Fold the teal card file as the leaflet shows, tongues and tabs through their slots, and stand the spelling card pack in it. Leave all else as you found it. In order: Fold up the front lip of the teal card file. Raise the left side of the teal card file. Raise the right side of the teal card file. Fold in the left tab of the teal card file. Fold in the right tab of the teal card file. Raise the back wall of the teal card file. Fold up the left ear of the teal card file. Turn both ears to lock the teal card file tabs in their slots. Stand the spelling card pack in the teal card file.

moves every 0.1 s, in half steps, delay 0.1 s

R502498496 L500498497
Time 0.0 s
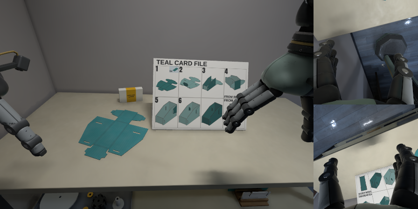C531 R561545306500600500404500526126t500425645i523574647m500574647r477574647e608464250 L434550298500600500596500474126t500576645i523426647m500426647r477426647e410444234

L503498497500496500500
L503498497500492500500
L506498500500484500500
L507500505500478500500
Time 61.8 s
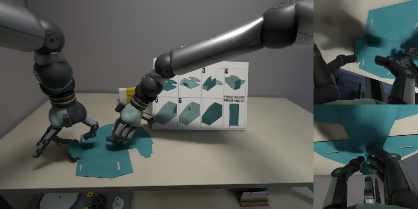C531 R469594346447582481534500406003t500489645i523509647m500510647r477510647e574499342 L442588334501600501589499546036t500528629i523398630m500474630r477397629e413485273

L488492489498466501500
L491496492498464501500
L492498496500464500500
L493500498500466500500
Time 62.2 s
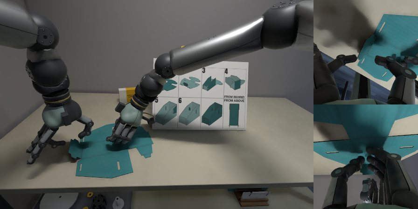C531 R469594346447582481534500406003t500489645i523509647m500510647r477510647e574499342 L439587332500600500575500566036t500528629i523398630m500474630r477397629e412485271

L495500497500466500500
L495502497500464500500
L495502497501466502500
L493502498501466502500
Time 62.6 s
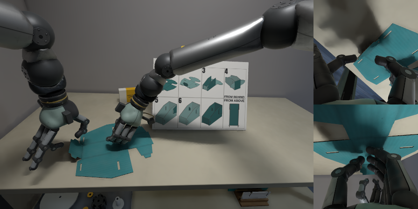C531 R469594346447582481534500406003t500489645i523509647m500510647r477510647e574499342 L438587332501600500554500584036t500528629i523398630m500474630r477397629e410486270

L492500496500466500500
L492500496500466500500
L495500497500466500500
L495502497500466500500
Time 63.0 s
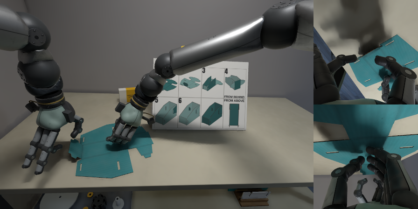C531 R469594346447582481534500406003t500489645i523509647m500510647r477510647e574499342 L435588331500600501528499596036t500528629i523398630m500474630r477397629e409488268

L495502497498464501500
L495502497500466500500e503500503
L496502498500466500500
L495502497500466500500
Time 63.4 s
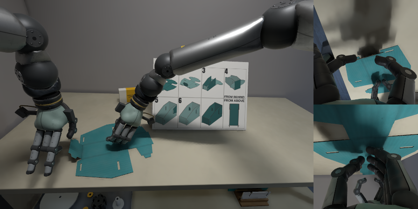C531 R469594346447582481534500406003t500489645i523509647m500510647r477510647e574499342 L434588331500600500505500600036t500528629i523398630m500474630r477397629e409489268

L496508495500468500500
L496516495500470500500
L497522497500472500500
L499524498500474500500
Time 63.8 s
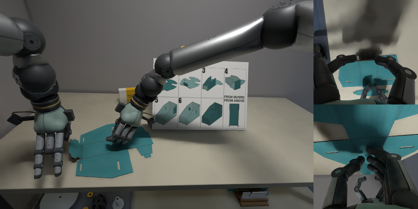C531 R469594346447582481534500406003t500489645i523509647m500510647r477510647e574499342 L433591330500600500478500598036t500528629i523398630m500474630r477397629e408492267

L503522500500482500500
L506520500500492500500
L507514502
L507508502
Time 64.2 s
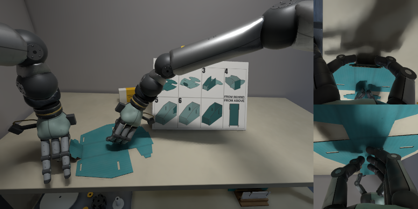C531 R469594346447582481534500406003t500489645i523509647m500510647r477510647e574499342 L433596330500600500467500594036t500528629i523398630m500474630r477397629e409494268

L504502502
hold
hold
L503500500
L507500502
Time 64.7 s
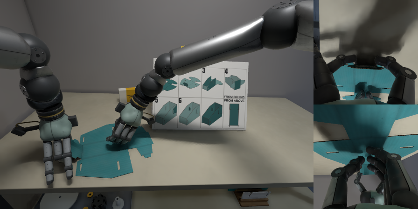C531 R469594346447582481534500406003t500489645i523509647m500510647r477510647e574499342 L434597331500600500467500594036t500528629i523398630m500474630r477397629e409495269

L511502504
L512504505
L512504505
L508498504
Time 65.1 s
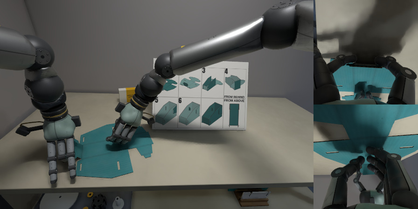C531 R469594346447582481534500406003t500489645i523509647m500510647r477510647e574499342 L436598332500600500467500594036t500528629i523398630m500474630r477397629e410495270

L507494502
L507492502
L508490501
L508490501
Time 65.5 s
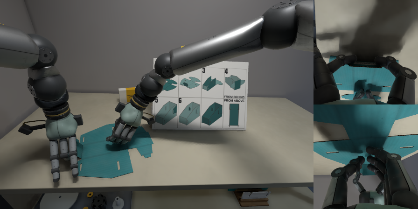C531 R469594346447582481534500406003t500489645i523509647m500510647r477510647e574499342 L437597332500600500467500594036t500528629i523398630m500474630r477397629e410495271

L508492501
L508492501
L507492502
L508494504
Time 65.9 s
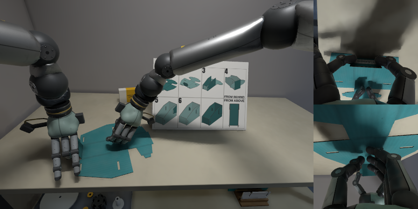C531 R469594346447582481534500406003t500489645i523509647m500510647r477510647e574499342 L438595333500600500467500594036t500528629i523398630m500474630r477397629e411494271

L508494504
L508494501
L510496499m500500501
L511496501
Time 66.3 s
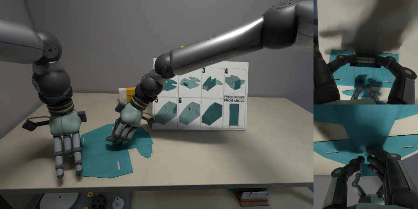C531 R469594346447582481534500406003t500489645i523509647m500510647r477510647e574499342 L440594333500600500467500594036t500528629i523398630m500474630r477397629e411494272

L510496502
L510496502
L510498502
L511498504
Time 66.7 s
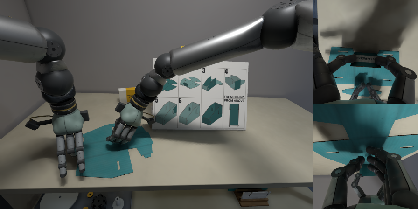C531 R469594346447582481534500406003t500489645i523509647m500510647r477510647e574499342 L442594334500600500467500594036t500528629i523398630m500474631r477397629e412494273

L511498504
L513498503
L511498501
L510498502
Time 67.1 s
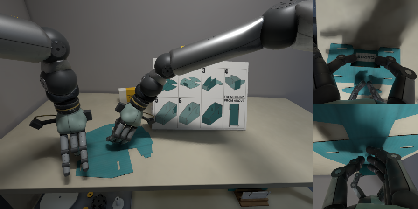C531 R469594346447582481534500406003t500489645i523509647m500510647r477510647e574499342 L444594334500600500467500594036t500528629i523398630m500474631r477397629e413494274

L510500502
L511500504
L511500504
L511500504
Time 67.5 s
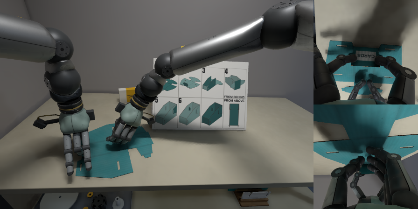C531 R469594346447582481534500406003t500489645i523509647m500510647r477510647e574499342 L446594335500600500467500594036t500528629i523398630m500474631r477397629e414494276

L510500502t500500501
L510500502
L510502502
L510502502
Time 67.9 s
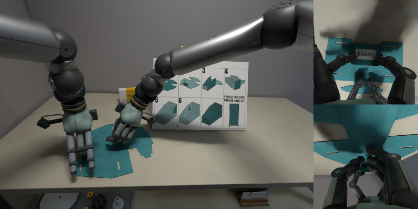C531 R469594346447582481534500406003t500489645i523509647m500510647r477510647e574499342 L447594336500600500467500594036t500528629i523398630m500474631r477397629e414494277

L508504501
L508506501t500501500
L508506501
L508502501t500500499
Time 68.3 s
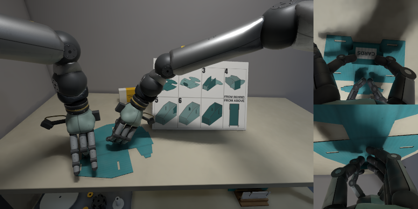C531 R469594346447582481534500406003t500489645i523509647m500510647r477510647e574499342 L449596336500600500467500594036t500528630i523398630m500474631r477397629e415495278

Lt500500499
L502500499
hold
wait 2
L499496498
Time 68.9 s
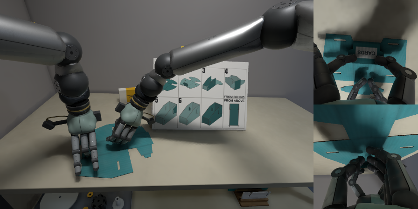C531 R469594346447582481534500406003t500489645i523509647m500510647r477510647e574499342 L449596336500600500467500594036t500528629i523398630m500474631r477397629e416495278

L497494497m500499499
L495492497
L492492496m500499500
L489492496e497490497
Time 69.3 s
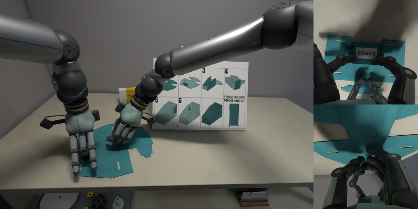C531 R469594346447582481534500406003t500489645i523509647m500510647r477510647e574499342 L448594336500600500467500594036t500528629i523398630m500474630r477397629e415495277

L488492495
L485492494
L482494491t500500501
L481496493
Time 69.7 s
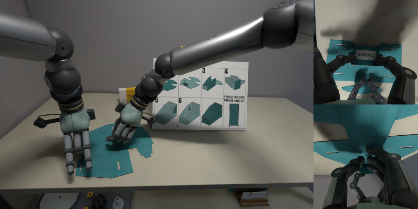C531 R469594346447582481534500406003t500489645i523509647m500510647r477510647e574499342 L445593335500600500467500594037t500528629i523398630m500473630r477397629e414493275

L481498493
L481500493
L482502494
L485504494
